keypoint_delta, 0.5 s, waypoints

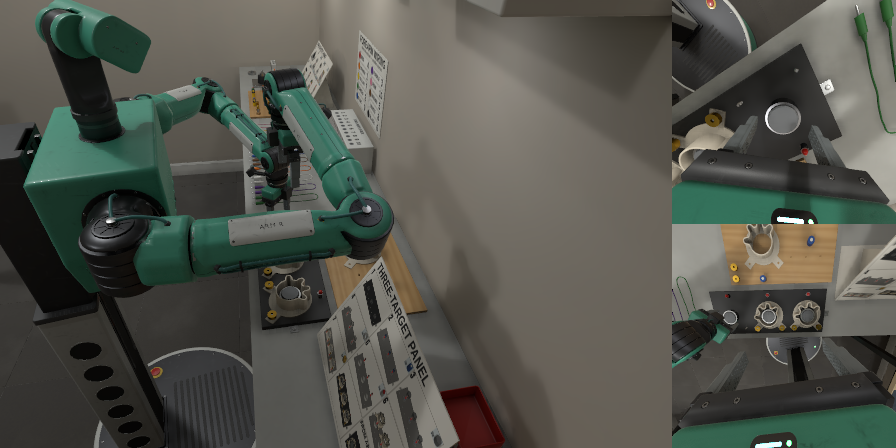R -100 532 875, 0 100 0, 34 0 -94, 110. L -162 838 1098, 0 100 0, 48 0 88, 76. Base. Camera 900, 2 62 78, 100 -3 0

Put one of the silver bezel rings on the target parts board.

R500500500500500500500500500 L499544497497501496502501504
